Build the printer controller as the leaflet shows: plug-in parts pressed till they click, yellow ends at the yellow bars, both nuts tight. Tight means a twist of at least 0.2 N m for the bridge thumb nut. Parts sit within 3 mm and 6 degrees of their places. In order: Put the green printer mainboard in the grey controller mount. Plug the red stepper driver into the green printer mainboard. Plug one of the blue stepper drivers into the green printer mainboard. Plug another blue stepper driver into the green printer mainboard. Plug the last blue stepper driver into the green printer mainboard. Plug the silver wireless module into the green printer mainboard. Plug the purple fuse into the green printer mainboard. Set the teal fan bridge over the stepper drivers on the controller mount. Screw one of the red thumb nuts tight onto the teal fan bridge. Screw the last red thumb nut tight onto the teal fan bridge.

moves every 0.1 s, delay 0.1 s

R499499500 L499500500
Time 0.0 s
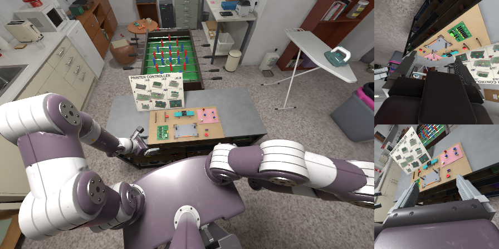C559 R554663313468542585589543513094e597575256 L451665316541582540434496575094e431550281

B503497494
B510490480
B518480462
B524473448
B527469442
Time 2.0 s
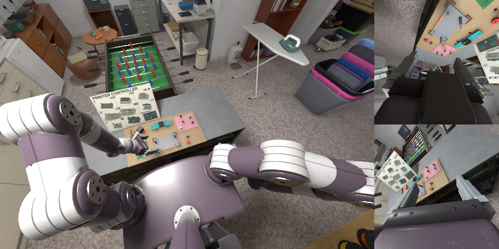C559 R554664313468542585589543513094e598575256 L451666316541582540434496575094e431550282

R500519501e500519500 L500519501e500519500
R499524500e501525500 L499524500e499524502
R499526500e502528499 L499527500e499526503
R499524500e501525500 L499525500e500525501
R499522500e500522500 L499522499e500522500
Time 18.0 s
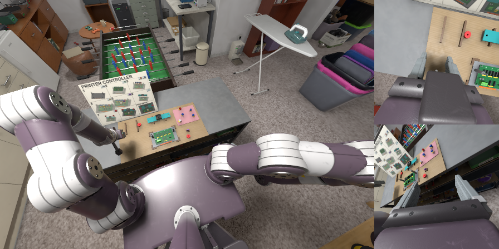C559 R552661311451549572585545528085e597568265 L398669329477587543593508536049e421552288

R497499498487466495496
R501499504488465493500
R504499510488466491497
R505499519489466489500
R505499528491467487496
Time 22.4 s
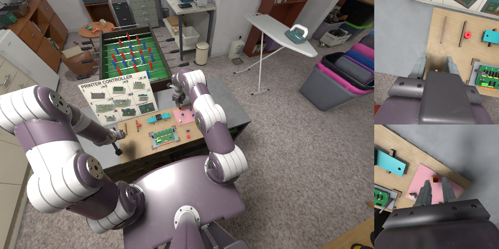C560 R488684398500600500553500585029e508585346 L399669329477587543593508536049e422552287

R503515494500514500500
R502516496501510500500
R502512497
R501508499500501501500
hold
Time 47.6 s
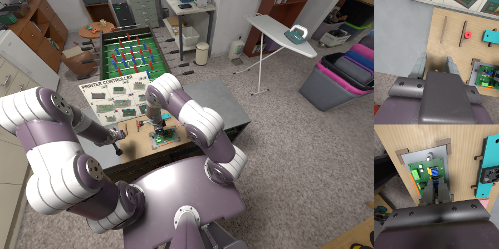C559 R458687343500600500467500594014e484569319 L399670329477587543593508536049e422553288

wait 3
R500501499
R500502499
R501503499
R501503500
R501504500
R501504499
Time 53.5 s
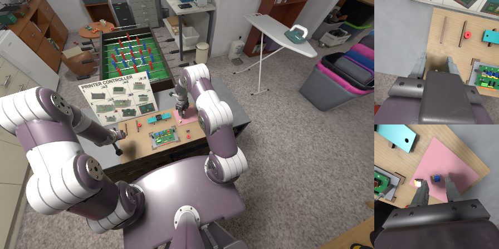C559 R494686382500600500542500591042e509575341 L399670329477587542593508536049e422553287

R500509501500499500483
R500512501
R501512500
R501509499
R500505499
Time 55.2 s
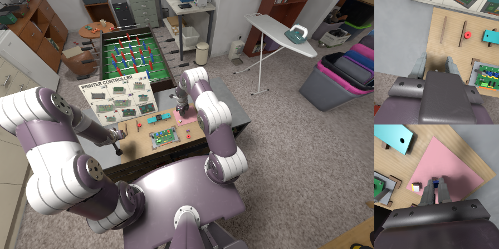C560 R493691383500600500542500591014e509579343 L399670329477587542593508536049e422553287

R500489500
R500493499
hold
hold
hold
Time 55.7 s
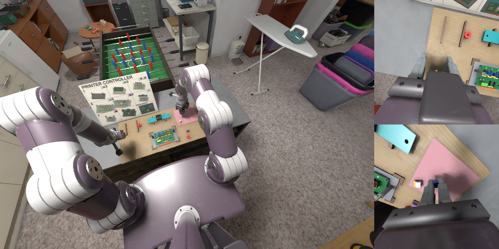C559 R493687383500600500542500591014e509576342 L399670329477587543593508536049e422553287

R497494494500494500500
R491489486500487500500
R482488475500481499500
R475490465500477499500
R470492459500475500500
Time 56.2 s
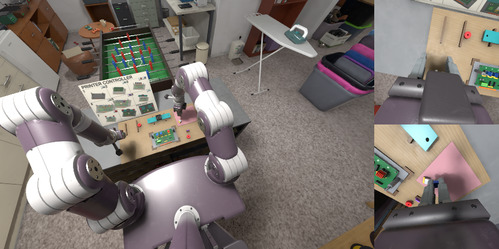C560 R487683376500600500521500598014e506571338 L399670329476587542593508536049e422553287

R468494457499475501500
R468496456499476500500
R468499456499478500500
R470502458499481501500
R474506464499485501500
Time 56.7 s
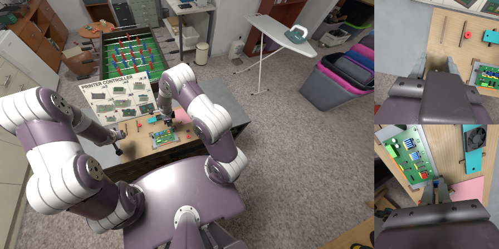C559 R471681353501600500477500597014e495565325 L399670329477587542593508536049e422553288

R484510477500492501500
R493514490
R499510497
R501505499499500500500
hold
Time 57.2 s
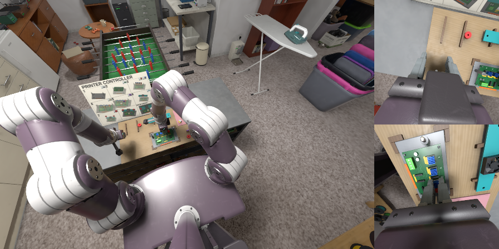C559 R464686345500600500467500594014e488568321 L399670329477587542593508536049e422553287

hold
hold
hold
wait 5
R500500498
R500501498
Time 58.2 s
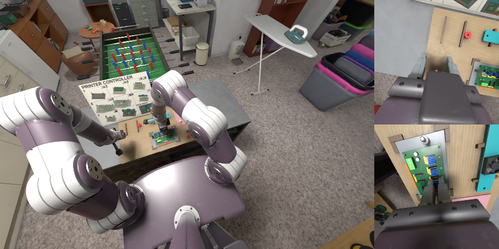C559 R464687345500600500467500594014e488568321 L399670329477587543593508536049e422553288

R501501498
hold
R501501499
R501503499
R501504499
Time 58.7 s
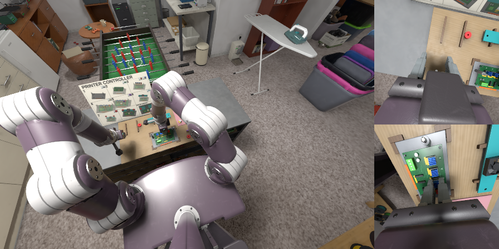C559 R464688345500600500467500594014e488569322 L399670329477587543593508536049e422553288

R501504500
R501506499
R501507499
R501506499
hold
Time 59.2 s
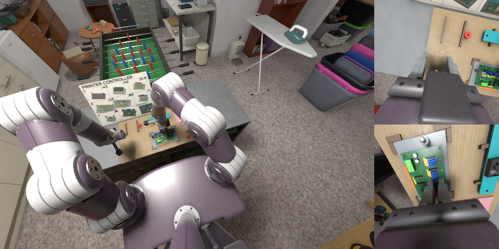C559 R464690345500600500467500594014e487571323 L399670329476587543593508536049e421553288

hold
R501502499
R501498499
R501497499
R501497499501500500500
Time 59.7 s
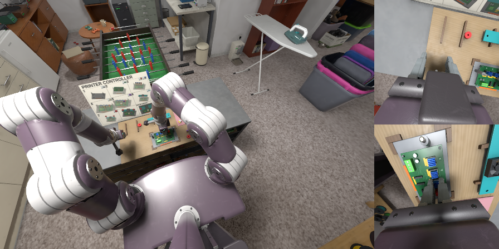C559 R464689345500600499467501594014e487570322 L399670329477587542593508536049e422553287

hold
R501498499
hold
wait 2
R501500499
R501501499
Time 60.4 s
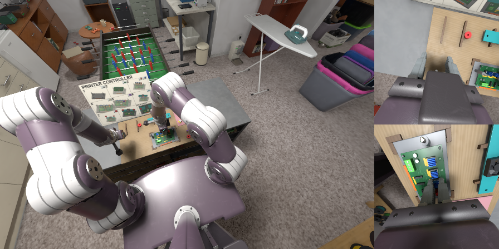C559 R464689345500600500467500594014e487570322 L399670329477587543593508536049e422553287

R501501499
R501500499500500500514
R501500499500500500508
hold
R501499500
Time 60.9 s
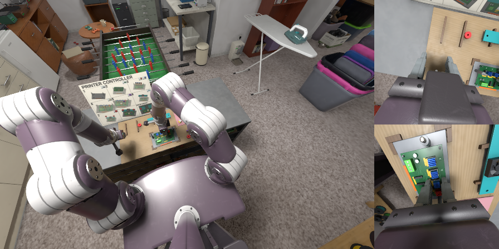C559 R464690345500600500467500594022e487571322 L399670329477587543593508536049e422553288

hold
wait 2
R501491499
R502482500500498500511
R509476507500492500500
R517474515500485500512
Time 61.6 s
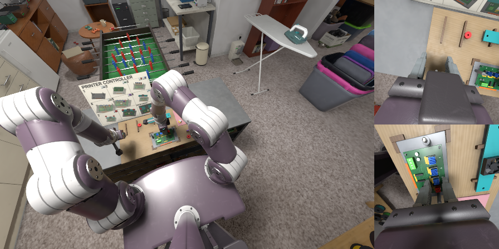C559 R465685345500600500464500593033e488568321 L399670329477587543593508536049e422553288

R527480524500480500500
R534489531500478499505
R537498534500478499500
R535504534501479499500
R532510529501483499500
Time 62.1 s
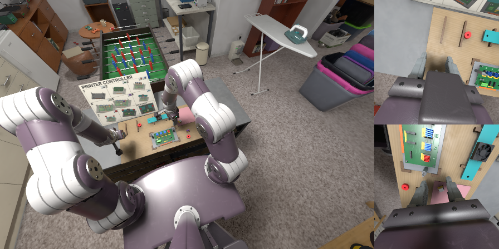C559 R480678360499600500432500573046e500562327 L399670329477587543593508536049e422553288

R527514524501488499500
R517516515501493500500
R508514506
R503508501
R501503500
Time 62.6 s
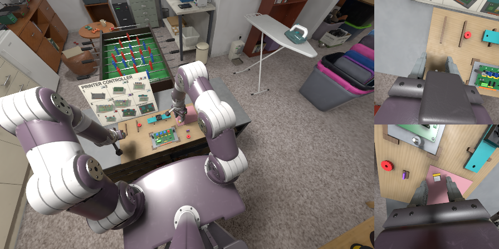C560 R489685369499600500421500562046e506569335 L399670329477587543593508536049e422553287

hold
R501500499
hold
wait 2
R500505499500501500488
R500510500500501500483
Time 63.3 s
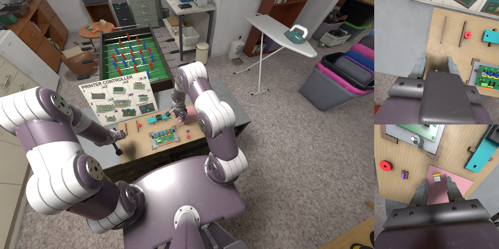C559 R489686369500600500422499562046e506570335 L399670329477587543593508536049e422553287

R501513500
R501512499
R501509499500500500500
R501506499
hold
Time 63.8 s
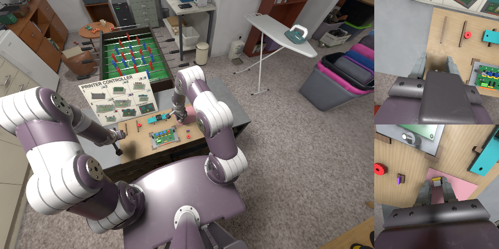C559 R489692369500600500422500563029e505575337 L399670329477587543593508536049e422553287

R500500499
R500499499500500500471
hold
hold
hold
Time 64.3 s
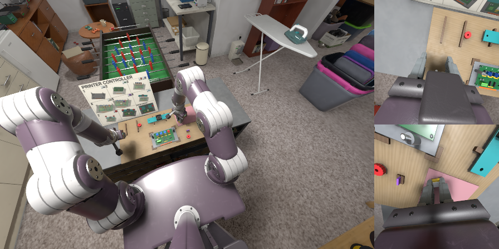C559 R489693369500600500422500563017e504575338 L399670329477587543593508536049e422553287

hold
R501497499
R501493499
R501489499
R500487499
R500489499
R500491500
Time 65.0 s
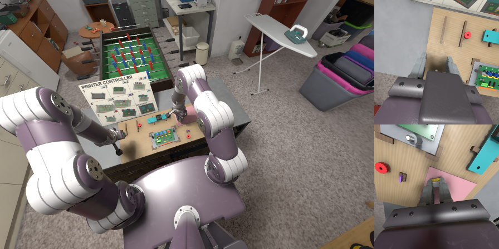C559 R489689369500600500422500563017e505572336 L399670329477587543593508536049e422553287

R501495500
hold
hold
hold
R499492498500497500500
R498483495500492500500
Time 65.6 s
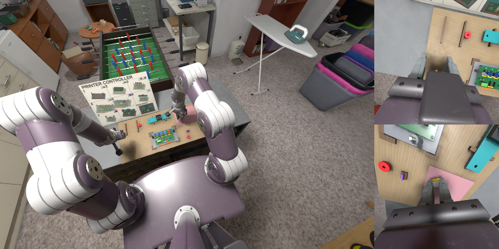C559 R489687369500600500422500563017e505571336 L399670329477587543593508536049e422553287

R493478487500484500500
R487476478500477500500
R480479470500471499500
R476485464500468499500
R474492461499468500500
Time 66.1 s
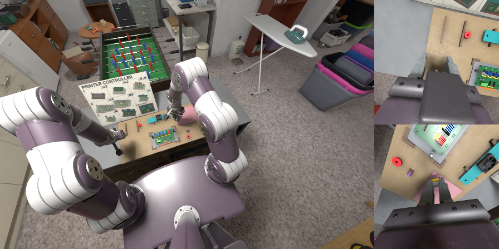C559 R482676359500600501404500527017e501560325 L399670329476587542593508536049e422553287

R474498460499469500500
R474505460499470500500
R475511461499472501500
R480518468499480501500
R486522477500489501500
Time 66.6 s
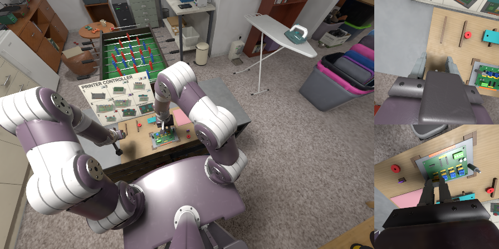C559 R470677341501600500403501476017e493559316 L399670329477587542593508536049e422553288

R492521487500495501500
R497516494
R500509498
R501503499
hold
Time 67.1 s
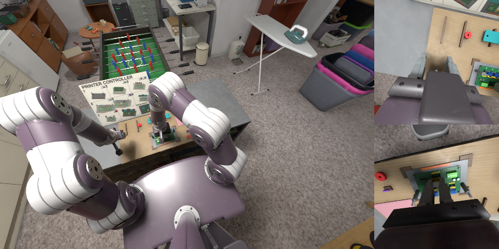C559 R465686334500600500406500466017e487566316 L399670329477587542593508536049e422553288

R501500499
hold
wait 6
R501500499
R501502498
R501503498
